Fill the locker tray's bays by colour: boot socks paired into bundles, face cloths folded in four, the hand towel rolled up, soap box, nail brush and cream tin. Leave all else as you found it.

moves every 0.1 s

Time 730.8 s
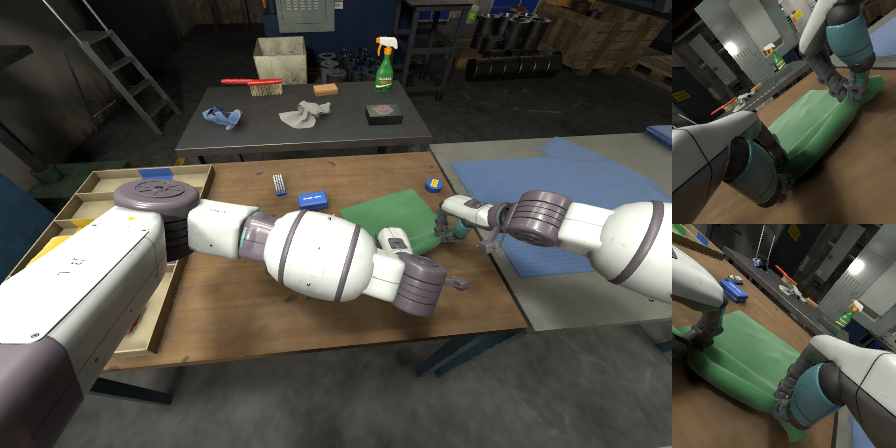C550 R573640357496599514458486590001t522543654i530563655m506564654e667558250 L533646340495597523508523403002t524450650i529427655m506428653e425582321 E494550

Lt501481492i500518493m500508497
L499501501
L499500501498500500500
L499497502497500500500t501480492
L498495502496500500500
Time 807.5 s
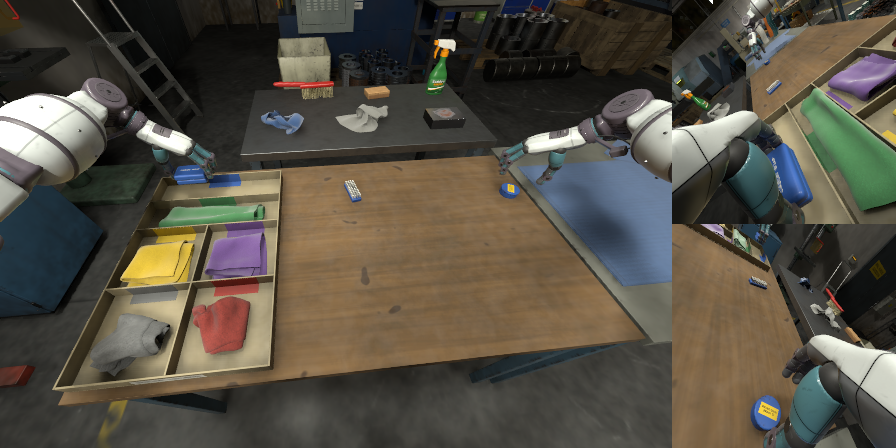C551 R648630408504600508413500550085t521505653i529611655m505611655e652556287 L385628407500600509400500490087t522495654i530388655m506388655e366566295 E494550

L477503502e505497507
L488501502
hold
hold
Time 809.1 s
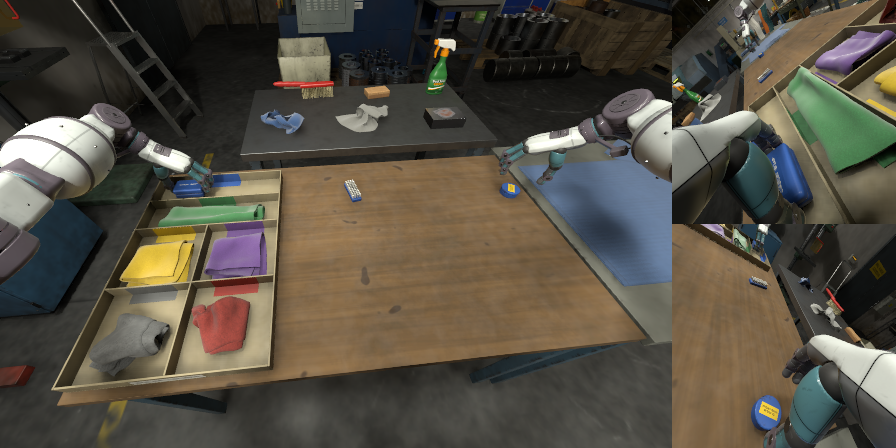C551 R648630408504600507413500550085t521505653i529611655m505611655e652556286 L378643407499600508400500491087t522495654i530388655m506388655e372571298 E494550

hold
hold
hold
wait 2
L500501500
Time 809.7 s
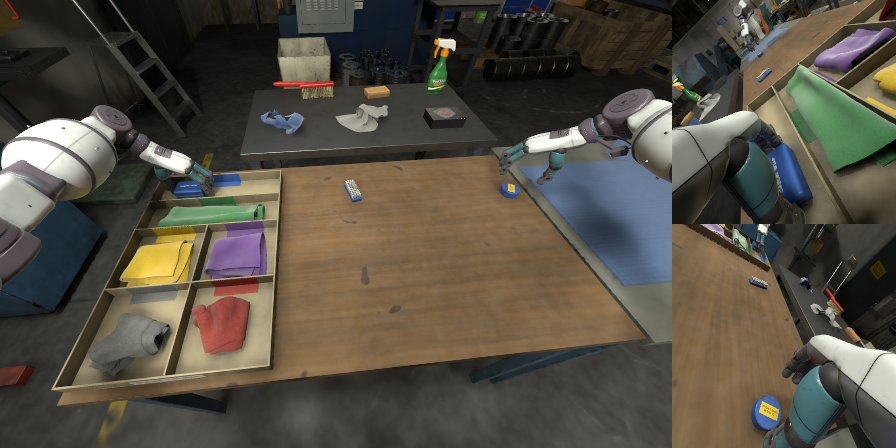C551 R648630408504600507413500550085t521505653i529611655m505611655e652556286 L378644407499600508400499491087t522495654i530388655m506388655e372572298 E494550

L500502500
L500502500
L501502499
L501502499
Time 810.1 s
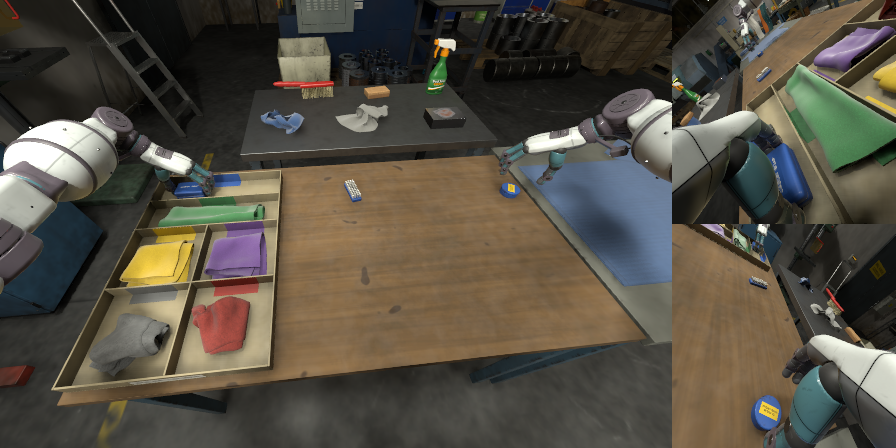C551 R648630408504600507413500550085t521505653i529611655m505611655e652556286 L379645407499600508400499491087t522495654i530388655m506388655e372572298 E494550

L500503499
hold
L500500500
hold
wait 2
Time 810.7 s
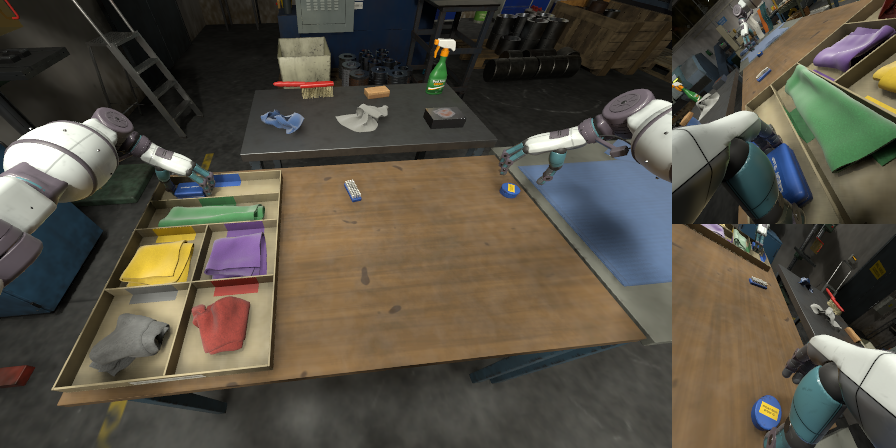C550 R648630408504600507413500550085t521505653i529611655m505611655e652556287 L379645407499600509400500491087t522495654i530388655m506388654e372572298 E494550

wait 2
Lt501485500i499510501
Lt501493500i500504500m500502500
Lt500501500i501500500m500499500
Li500499500
Lm500499500
Lt500500501i500499500m500499500
Lt500501500i500498500m500498500
Lt500506500i500494500m500495500
Lt500506500m500494500
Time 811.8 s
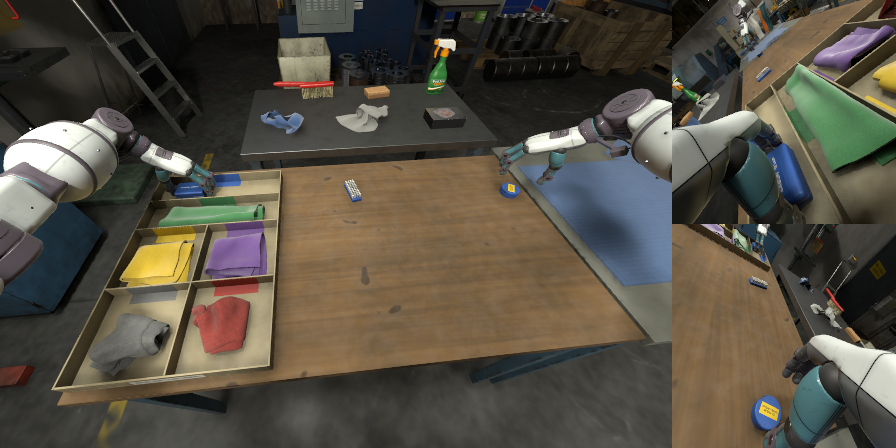C551 R648630408504600507413500550085t521505653i529611655m505611655e652556287 L379645407499600508400499491098t522501654i530382655m506383654e372572298 E494550

Lt500505500
hold
Lt500502500i500498500m500499500
Lm500499500
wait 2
L500496500
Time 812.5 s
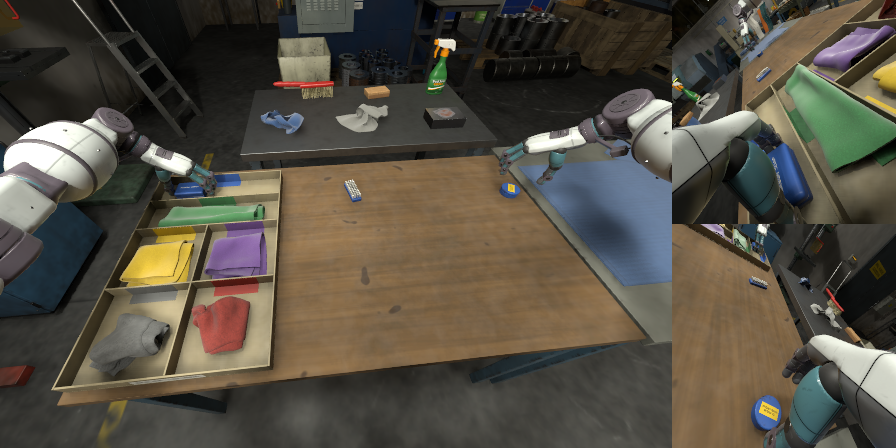C551 R648630408504600507413500550085t521505653i529611655m505611655e652556286 L379645407499600508400499491107t521506654i530378655m506379654e372572298 E494550

L500491500
L500484501
L499480501
L500477501
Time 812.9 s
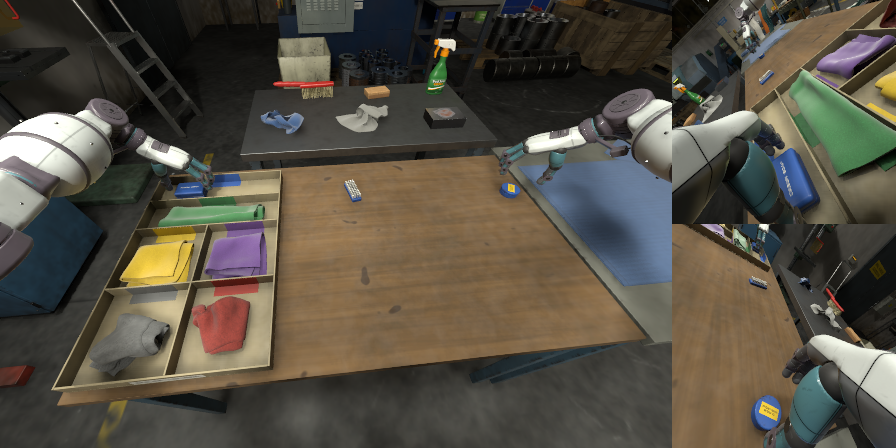C551 R648630408504600507413500550085t521505653i529611655m505611655e652556287 L379639407499600509400499491107t521506654i530378655m506379654e370570297 E494550

L500478501
L500482500
L500487500
L500493499
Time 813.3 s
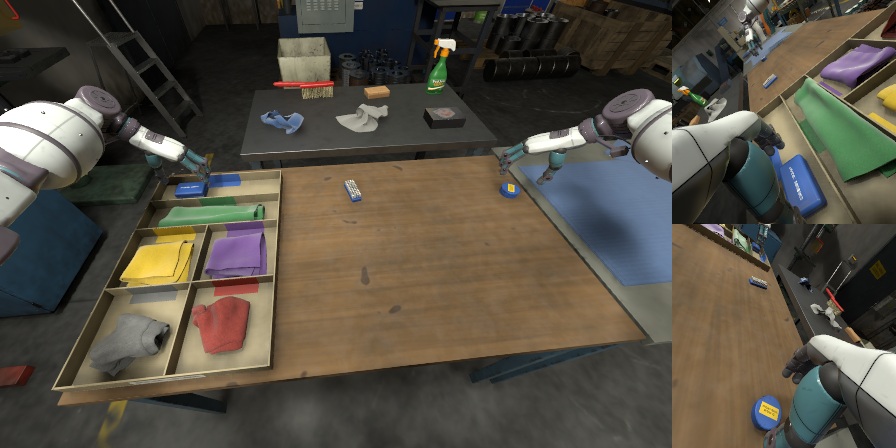C550 R648630408504600507413500550085t521505653i529611655m505611655e652556287 L379632408499600509400499491107t521506654i530378655m506379654e369568297 E494550

hold
hold
hold
L511499500t500498500i500502500m500501500
L523496501499499499500
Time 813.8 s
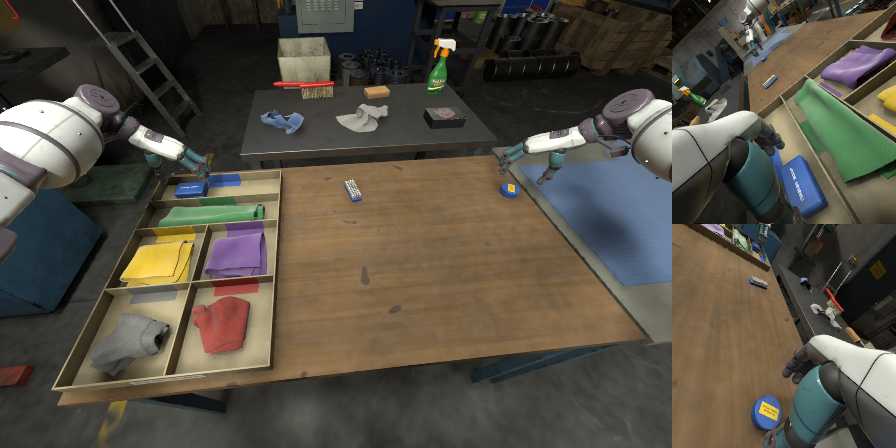C551 R648630408504600507413500550085t521505653i529611655m505611655e652556286 L380631407499600508400500491106t521505654i530379655m506379654e368567296 E494550

L539493501t500501500i500501500e497500497
L549490501499498500500t500499499i500503500m500504500e497499497
L555490499499498500500t500497500i500504500m500505500e497501497
L555492497498498499500i500504500m500505500e499503499
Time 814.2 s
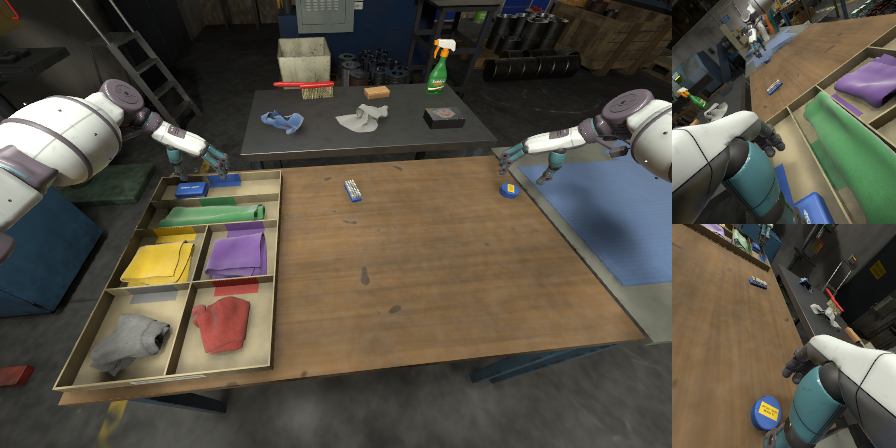C550 R648630408504600508413500550085t521505653i529611655m505611655e652556287 L398628408498600507401499488099t522503653i530383655m506383654e367568295 E494550

L554494497498498499500t500496500i500504500m500504500e502504501
L555494498499497499500i500504500m500504500e505503503
L554495500t500497500e508503505
L554497501499498498500t500497500i500503500m500503500e510503508
